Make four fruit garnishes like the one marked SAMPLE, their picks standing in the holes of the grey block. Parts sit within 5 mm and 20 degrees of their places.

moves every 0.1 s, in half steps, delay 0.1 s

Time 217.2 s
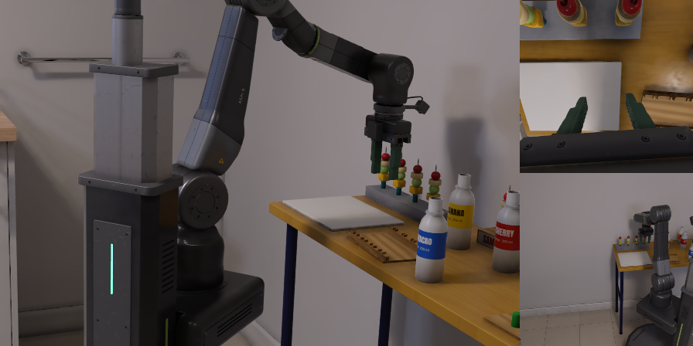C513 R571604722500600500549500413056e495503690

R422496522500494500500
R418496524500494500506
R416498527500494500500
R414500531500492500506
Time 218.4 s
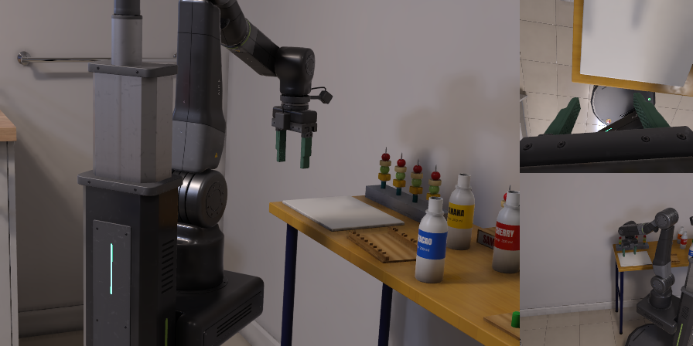C513 R522604741501600499560499420078e472499679

hold
R500498500
hold
R498498499500500500497
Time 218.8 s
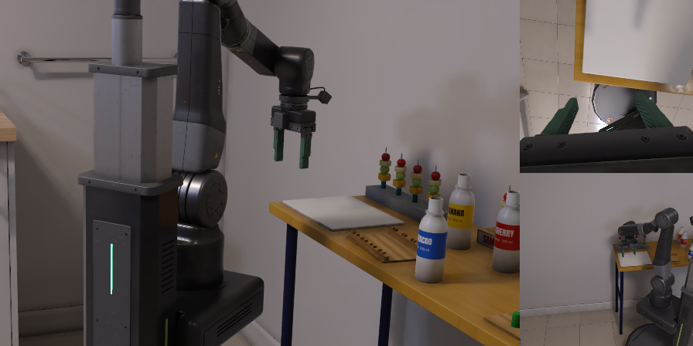C513 R522604742500600500560500420084e472499679

R500500500
hold
R500500500500500500507
hold
hold
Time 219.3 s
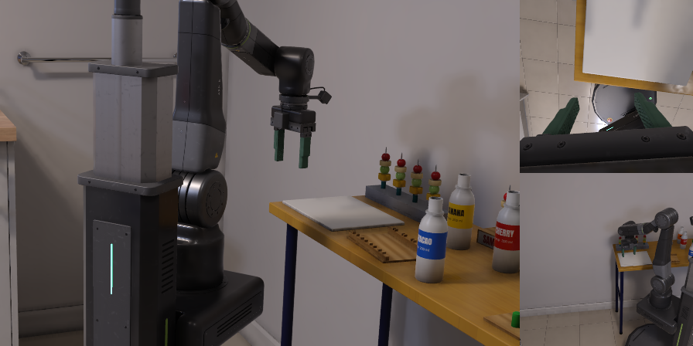C513 R522604742500600499560500420081e473499679

hold
hold
hold
hold
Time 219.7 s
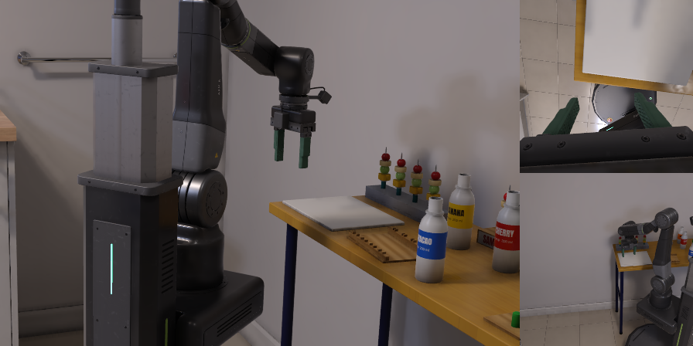C513 R522604742500600499560500420081e473499679

hold
hold
hold
hold
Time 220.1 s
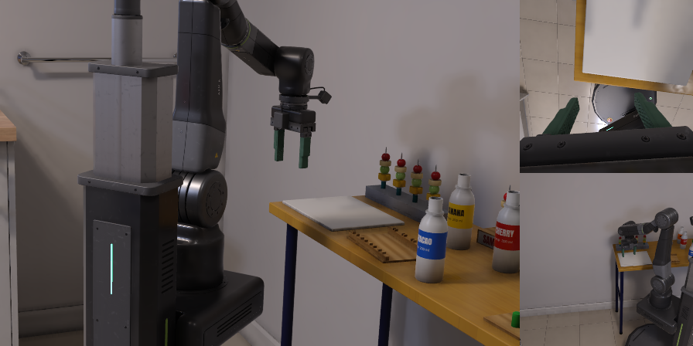C513 R522604742500600499560500420081e473499679

done
